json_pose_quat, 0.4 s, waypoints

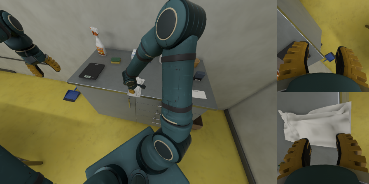R 476 -252 53, 27 -27 -92, -64 67 -38, 49. L 614 142 296, 0 0 -100, 0 100 0, 51. Camera 72 -39 606, 50 -32 -80, -54 -84 0
{"right": {"position": [0.476, -0.252, 0.053], "rotation": [0.075, -0.367, 0.910, -0.179], "gripper": 0.049}, "left": {"position": [0.614, 0.142, 0.296], "rotation": [0.000, -0.001, -1.000, 0.002], "gripper": 0.051}}

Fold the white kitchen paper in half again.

{"right": {"position": [0.424, -0.216, 0.055], "rotation": [0.119, -0.378, 0.876, -0.274], "gripper": 0.043}, "left": {"position": [0.614, 0.142, 0.297], "rotation": [0.000, 0.000, -1.000, 0.002], "gripper": 0.049}}
